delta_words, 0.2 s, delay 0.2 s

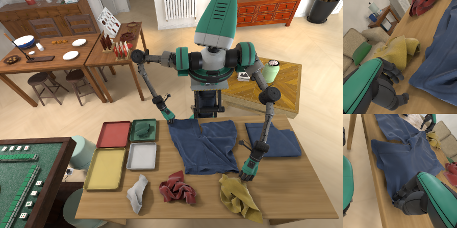R -101 1084 772, 0 100 0, 74 0 -68, 0, tips 13 41 125, 22 50 126, 2 51 126, -13 47 122, -28 49 109. L 345 1081 340, -3 100 -4, 58 5 81, 30, tips 15 -24 124, 21 -69 125, 4 -70 125, -13 -70 121, -28 -71 110. Base. Camera 1108, -7 79 61, 100 9 0

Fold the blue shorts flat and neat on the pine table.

R right 0t507536481i497480490m503488494r500500500l500500500 L right 1 up 2 away 1 close 1t500501500i500499500m500500500r500501500l500500500 B500500500
